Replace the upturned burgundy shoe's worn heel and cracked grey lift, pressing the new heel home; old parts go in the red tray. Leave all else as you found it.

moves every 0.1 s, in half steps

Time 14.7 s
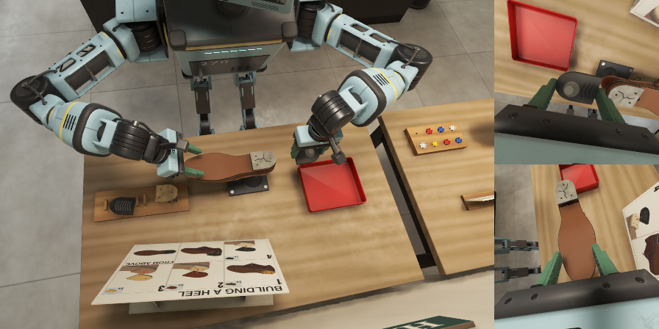C567 R475686324561579510513503401063e377662357 L556688333500600500401500483072e616647381

R391514480501506522500 L584542507
R401538483501506522500 L570562507
R419564485499506521500 L560578500
R437588489499506521500 L554584499
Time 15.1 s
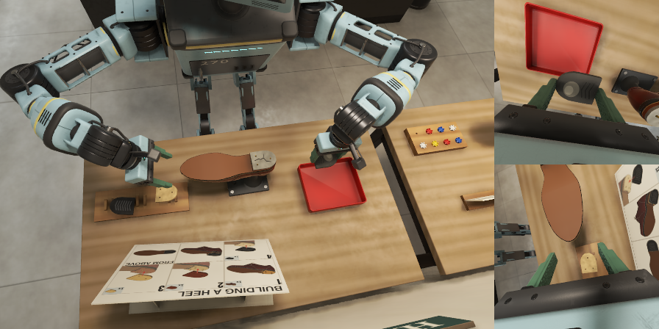C567 R454694320549587507508504400075e369662364 L572700335501600500401501483072e625654390

R449600491499506518500 L547578502
R458600492499506518500 L539562504
R463594492500506516500e496516507 L527544502
R470574492499506513500e497510505 L514526499
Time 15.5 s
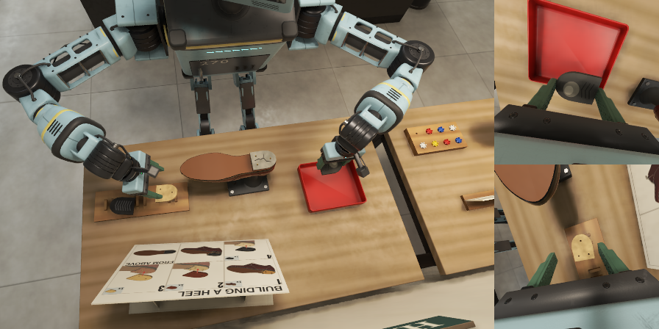C567 R445715318538592505503504400075e367667367 L580714335501600500401501483072e629660396

R477552491499504509500
R487530495 L502502501
R495512497499500502500
R498502499
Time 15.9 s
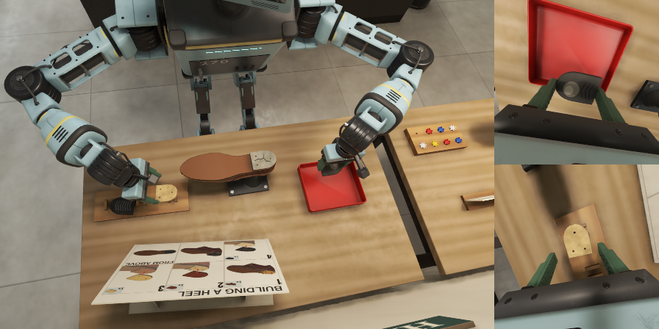C567 R442722316534594504501504400075e367668368 L581716335501600500401501483072e629661396

hold
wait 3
L499498502
hold
hold
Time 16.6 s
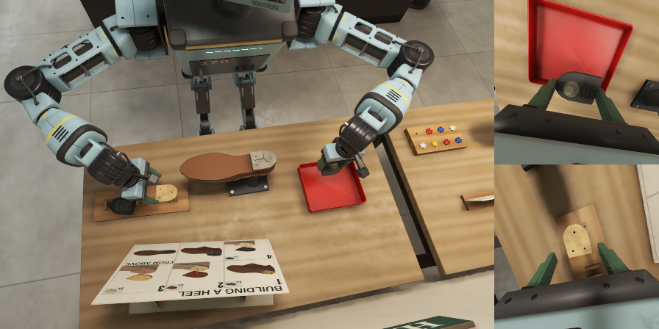C567 R441722316534594504501504400075e367668368 L581715335501600500401501483072e629661396

hold
L507518500
L513538498
L518558497
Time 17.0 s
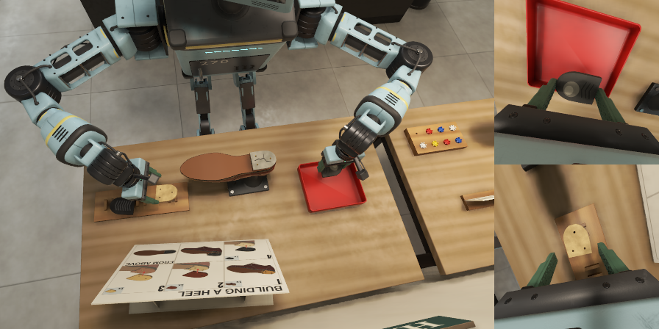C567 R441722316534594504501504400075e367668368 L582721335501600500401501483072e629662397

L517568494e501520503
L512568495e498518499
L502556497
L498540499
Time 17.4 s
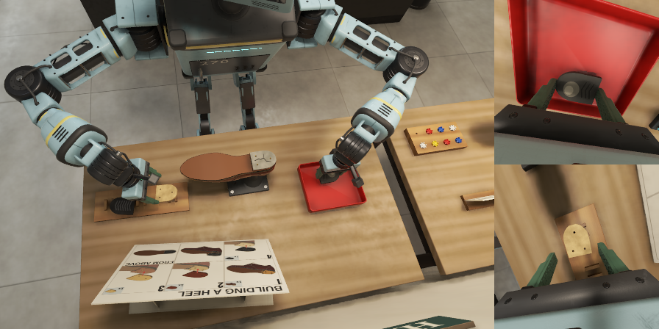C567 R441722316534594504501504400075e367668368 L584734334501600500401501483072e629666397

L499526502500500500518
hold
hold
L500500500
L500498500
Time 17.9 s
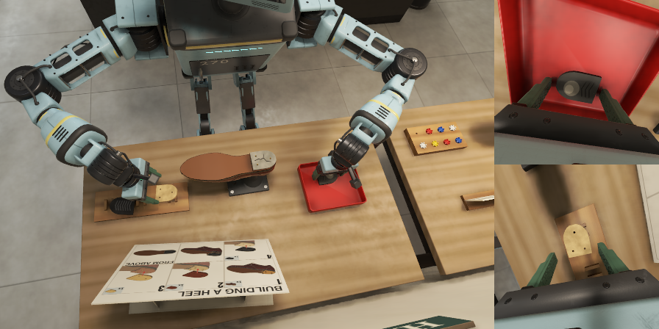C567 R441722316534594504501504400075e367668368 L584736335501600500401501483090e629668397

L500480500
L500456500
L496432500
L491418499
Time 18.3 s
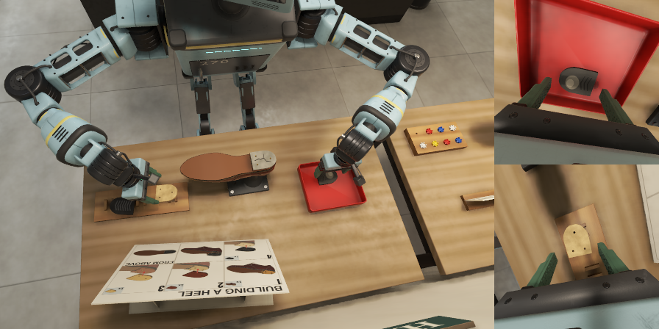C567 R442722316534594504501504400075e367668368 L584728335501600500401501483090e629665397

L484410500
L473406498e492462486
L460406497e485460477
L450410498e478456471
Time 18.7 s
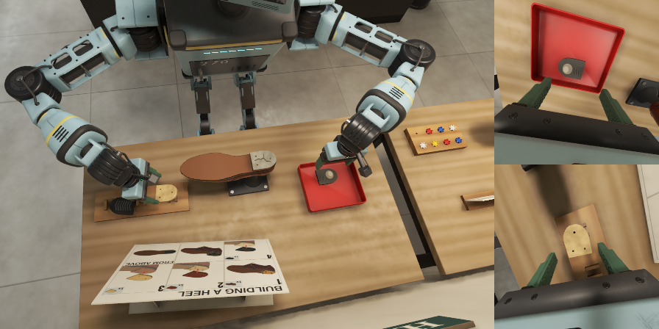C567 R442723316534594504501504400075e367669368 L579708334501600500401501483090e628657394

L442416501
L436424499
L426438500
L414448500
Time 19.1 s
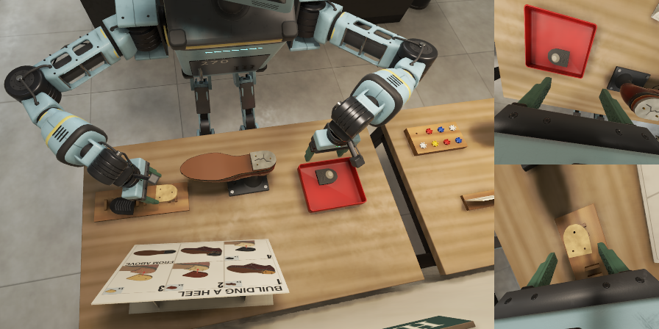C567 R442722316534594504501504400075e367668368 L565691334501600500401501483090e621649386

L405468500
L399482498
L397494497e433480449
L399496498
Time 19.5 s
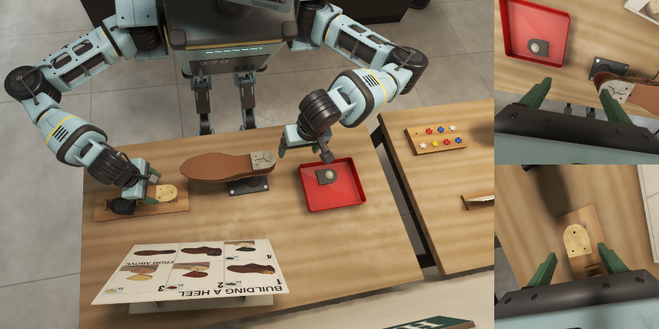C567 R442722316534594504501504400075e367668368 L543687333501600500401501483090e608645374

L405498500
L413498498
L435498496
L458498496
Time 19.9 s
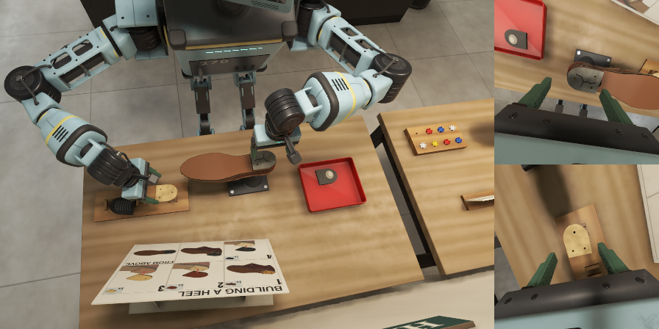C567 R441722316534594504501504400075e367668368 L525686333501600501401501483090e594643366

L480498498
hold
L500500500
hold
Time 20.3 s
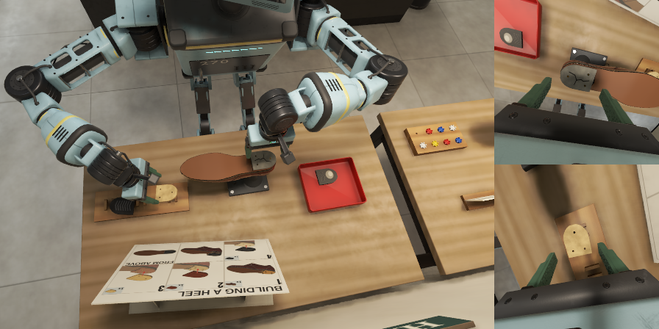C567 R442722316534594504501504400075e367668368 L523686332501600500401501483090e592643365

R502504501 L500504500
R505518499499498502500 L501518498
R511536497498496503500 L502532497
R514544499 L500540496
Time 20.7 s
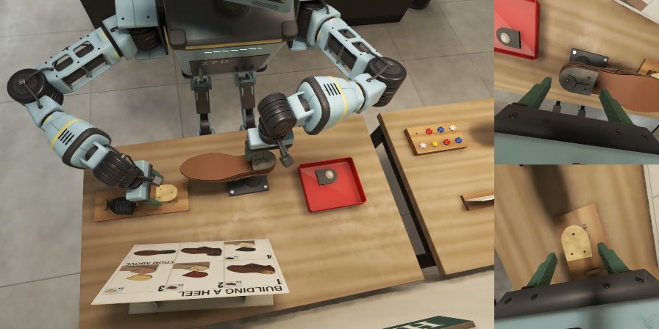C567 R443727316533594504503503400075e368670367 L523690332501600500401501483090e592645365

R513540501 L500540496
R511532502 L498532499
R509522501 L500522500
hold
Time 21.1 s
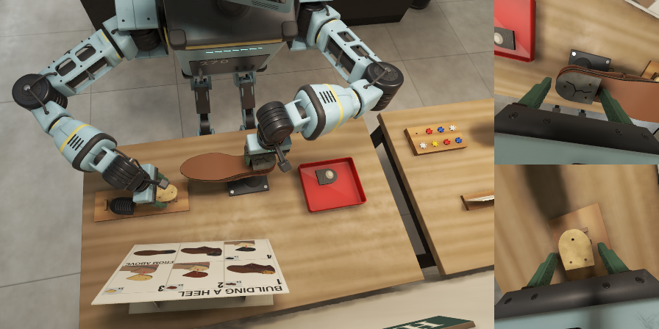C567 R445734316533594503503503400075e370672365 L523697332501600500401501483090e593648364

R502504501
L500500500
R500500500500500500460 L500500500500500500460
R500498500500500500460 L500500500500500500460e502490501
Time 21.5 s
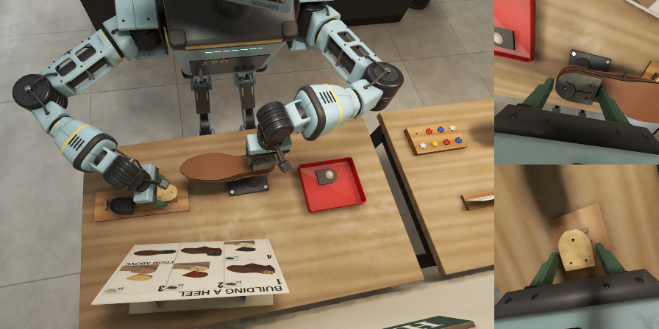C567 R445734316533594503503503400061e370673365 L523697332501600500401501483074e593649364

R500498500500500500460e502494497 L500500500500500500460e502492501
R500500500500500500460 L500500500500500500490
R500500500500500500490 L500500500500500500490
R500502500500500500490 L500502500500500500490
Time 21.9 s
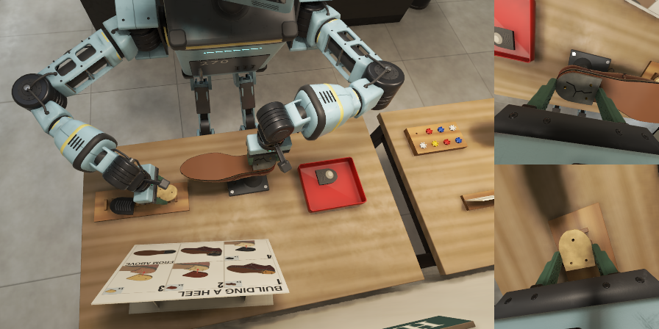C567 R445734316533594504503503400056e370672365 L523697332501600500401501483072e593648365

R498494499500500500490 L500494500
R494486499 L500484500
R489476498 L500474500
R485468498 L499466502
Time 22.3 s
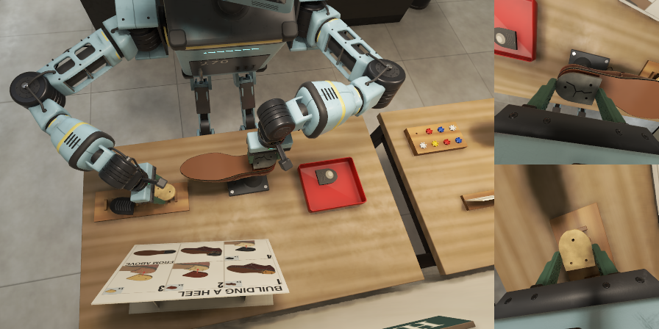C567 R444730316533594503503503400056e369671366 L523693332501600500401501483072e593646365

R485466498 L499464502
R487470499 L500466500
R493478500 L500476500
hold
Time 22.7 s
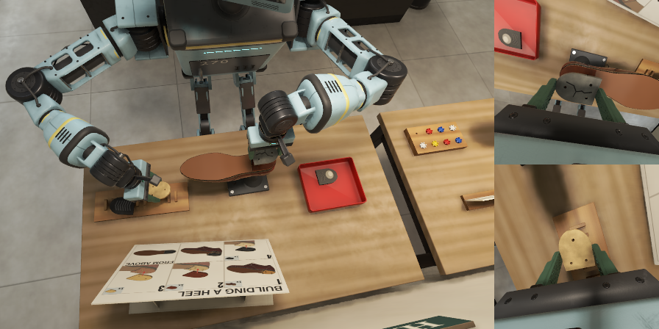C567 R442724316533594503503503400056e368669367 L523687332501600500401501483072e592643365

L500498500
hold
hold
R503480499499500502500 L519490495
R504454500500498504500 L542480488
